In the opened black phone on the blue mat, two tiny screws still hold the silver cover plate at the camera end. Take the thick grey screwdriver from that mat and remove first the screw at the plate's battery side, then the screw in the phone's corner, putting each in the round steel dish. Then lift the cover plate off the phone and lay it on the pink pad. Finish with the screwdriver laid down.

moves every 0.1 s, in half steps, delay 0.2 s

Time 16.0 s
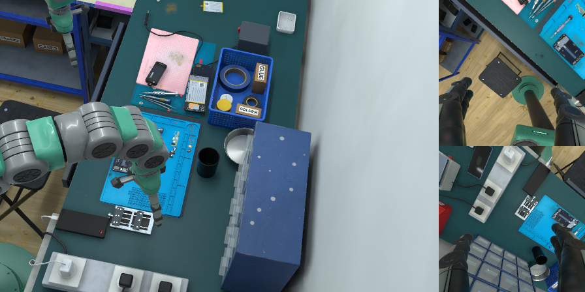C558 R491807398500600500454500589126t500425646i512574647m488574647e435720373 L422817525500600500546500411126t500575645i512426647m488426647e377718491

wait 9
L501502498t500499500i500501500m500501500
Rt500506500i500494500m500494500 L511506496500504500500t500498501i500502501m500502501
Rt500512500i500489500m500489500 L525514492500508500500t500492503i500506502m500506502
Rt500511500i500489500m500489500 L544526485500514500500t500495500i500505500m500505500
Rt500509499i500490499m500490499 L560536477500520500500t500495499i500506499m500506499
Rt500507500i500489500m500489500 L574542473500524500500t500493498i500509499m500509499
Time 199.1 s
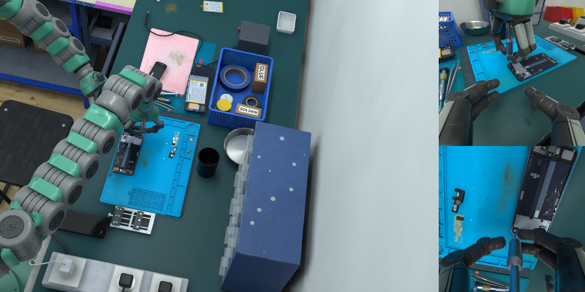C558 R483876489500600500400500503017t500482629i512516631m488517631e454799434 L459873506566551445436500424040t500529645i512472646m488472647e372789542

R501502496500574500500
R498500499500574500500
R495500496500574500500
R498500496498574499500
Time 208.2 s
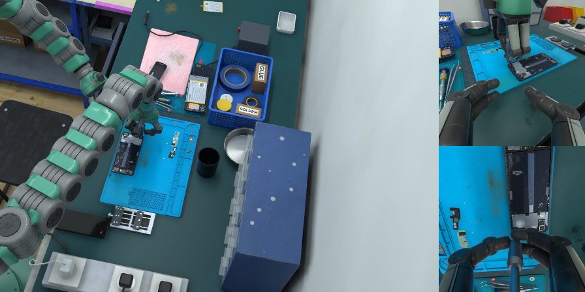C558 R483876489499600500401499511000t500490629i512506631m488508631e454798434 L459873506566552445436500424040t500529645i512472646m488472647e372789542

R497502503501424498500
R499502502501424498500
R497502503500422500500
R497504503500426500500
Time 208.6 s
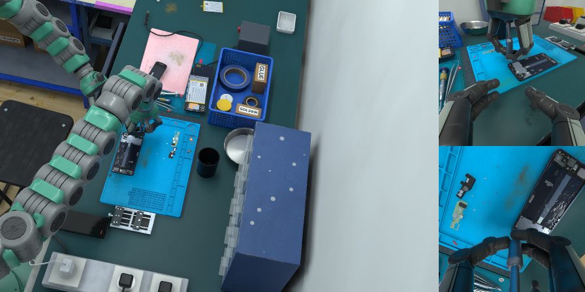C558 R483876490500600500409500458000t500490629i512506631m488507631e454802434 L459873506566552445436500424040t500529645i512472646m488472647e372789542

R499504502500450500500
hold
hold
hold
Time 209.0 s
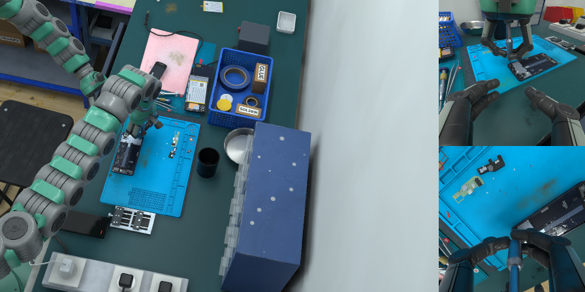C558 R483876490500600500434500425000t500490629i512506631m488507631e454803435 L459873506566552445436500424040t500529645i512472646m488472647e372789542

Ri500498499m500497498
R500502497t500499499i500503499m500502498
R500500497t500494500i500508500m500507499
Rt500493501i500510500m500508500
Rt500493501i500509500m500507500
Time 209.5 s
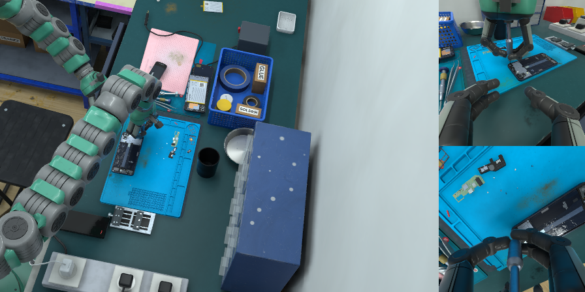C558 R483876490500600500434500425002t500489629i512507631m488509631e454803434 L459873506566551445436500424040t500529645i512472646m488472647e372789542

Rt500497500i500505500m500505500
Ri500501500m500502499
R499504502
Rm500499500
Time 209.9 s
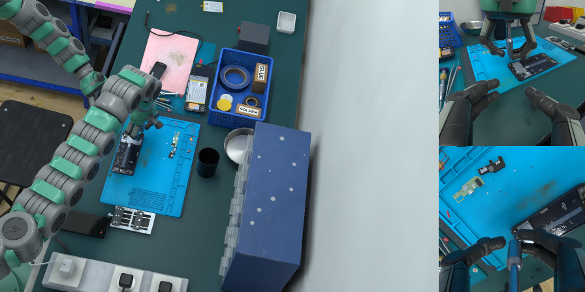C558 R483876490500600500434500425017t500482630i512517631m488517631e454803434 L459873506566552445436500424040t500529645i512472646m488472647e372789542

R500502500
hold
R500502500
hold
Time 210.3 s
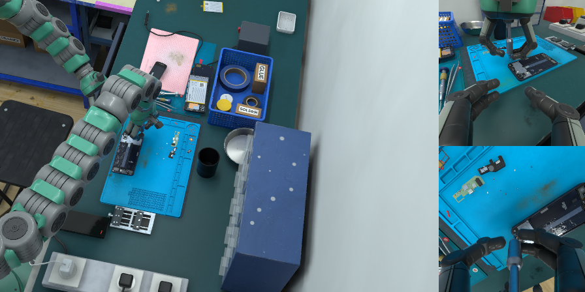C558 R483876490500600500434500425017t500482630i512516631m488516631e454803434 L459873506566552445436500424040t500529645i512472646m488472647e372789542

hold
R500502500500512500500
R501500498500540500500
R503500497500564500500
R503502497500572500500
R501502498500574500500
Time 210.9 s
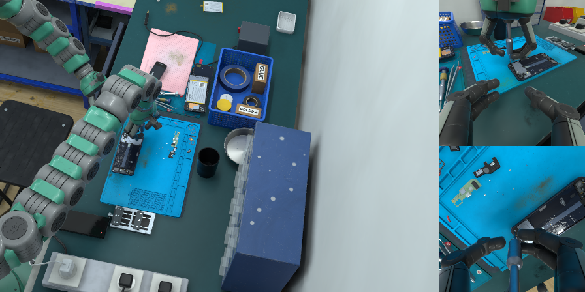C558 R483876490500600500425500434017t500482630i512516631m488516631e454803434 L459873506566551445436500424040t500529645i512472646m488472647e372789542

R500500497500574500500
R501500496500574500500
R501500496498574499500
R501500496498574499500
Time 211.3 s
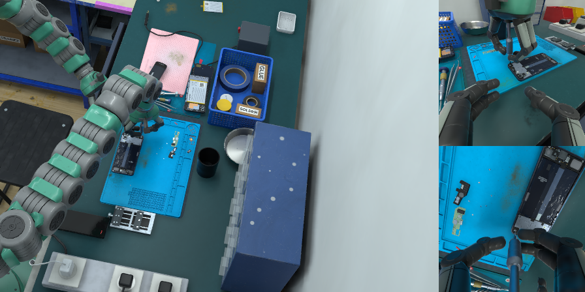C558 R483876489499600500402499483016t500482630i512516631m488516631e454800434 L459873506566551445436500424040t500529645i512472646m488472647e372789542

R501500496500574500500
R500500497500574500500
R495500496498574499500
R498500496498574499500
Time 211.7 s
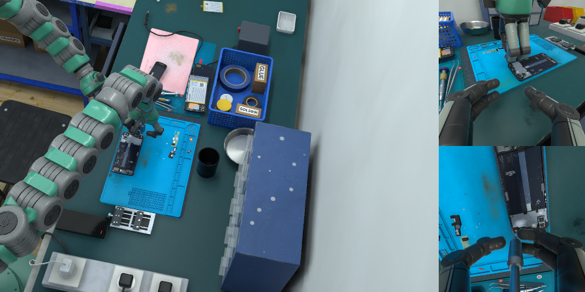C558 R484876489500600500407500537016t500482630i512516631m488516631e453795434 L459873506566551445436500424040t500529645i512472646m488472647e372789542

R497502497500574500500
R498500499500574500500
R496502499498574499500
R496502499498574499500
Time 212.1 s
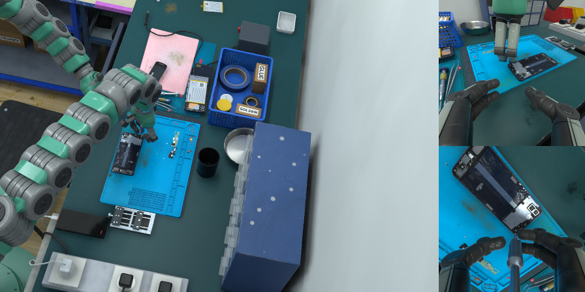C558 R483876488499600500446499584016t500482630i512516631m488516631e450787437 L459873506566551445436500424040t500529645i512472646m488472647e372789542

R496502499498574499500
R498502499498574499500
R496502502498572499500
R496504502498572499500
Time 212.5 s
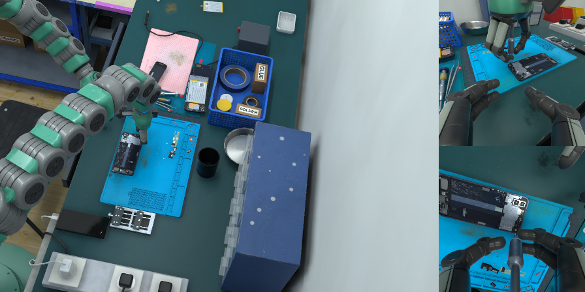C558 R482876487499600500499500600016t500482630i512516631m488516631e448782440 L459873506566551445436500424040t500529645i512472646m488472647e372789542

R497504500498574499500
R497504500500574500500
R496506502500574500500
R497506503498574499500
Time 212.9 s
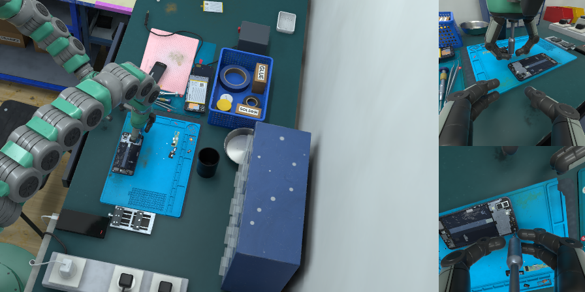C558 R481876488500600500551500586016t500482630i512516631m488516631e446780442 L459873506566551445436500424040t500529645i512472646m488472647e372789542

R499504504498574499500
R500504503500574500500
R499506504500574500500
R500506503498574499500
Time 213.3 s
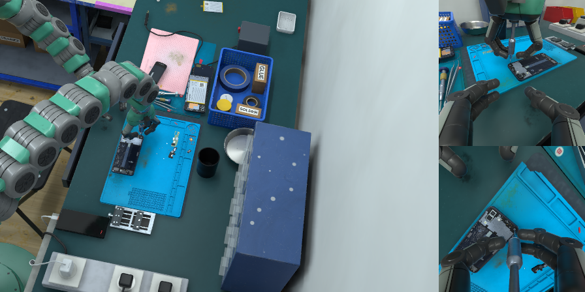C558 R481876488500600500585500553016t500482630i512516631m488516631e445780443 L459873506566552445436500424040t500529645i512472646m488472647e372789542

R499506504498574499500
R502508504500574500500
R502508504500574500500
R500506503497572500500
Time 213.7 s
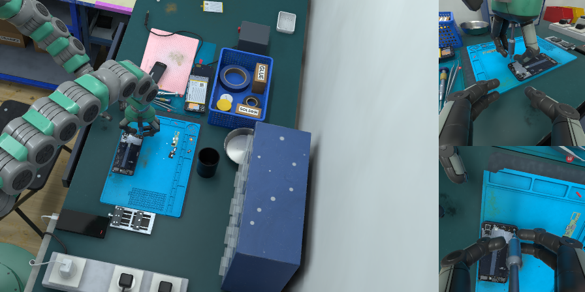C558 R480876489500600500600500493016t500482630i512516631m488516631e445779444 L459873506566552445436500424040t500529645i512472646m488472647e372789542

R503508503497574500500
R505508504500574500500
R503508503500574500500
R504508501498574499500
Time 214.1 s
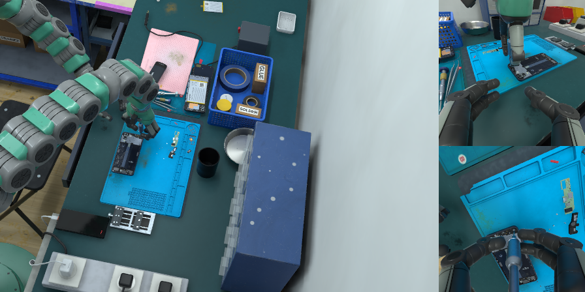C558 R480876490499600500581501442016t500482630i512516631m488516631e445780445 L459873506566552445436500424040t500529645i512472646m488472647e372789542

R504508501498574499500
R503508503500574500500
R507506501500574500500
R507508501498574499500
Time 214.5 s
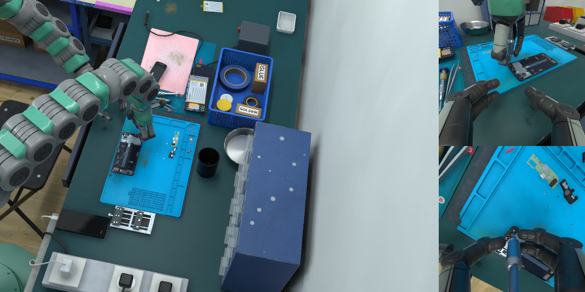C558 R481876490499600500539500408016t500482630i512516631m488516631e444780446 L459873506566552445436500424040t500529645i512472646m488472647e372789542

R506508499498574499500
R506506499500574500500
R506506499500574500500
R504506498498560499500
